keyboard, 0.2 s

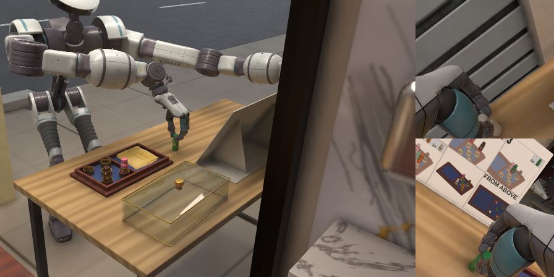R -71 735 1552, 0 100 0, 79 0 -61, 11, tips 22 43 153, 30 74 154, 6 75 154. L 512 735 1722, 4 100 -3, -71 5 71, 11, tips 22 -41 153, 30 -71 155, 5 -73 154. Camera 803, 3 43 90, 100 -7 0

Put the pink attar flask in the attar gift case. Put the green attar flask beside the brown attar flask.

R> r6 x11 middle 0 -1 0 L> r4 x11
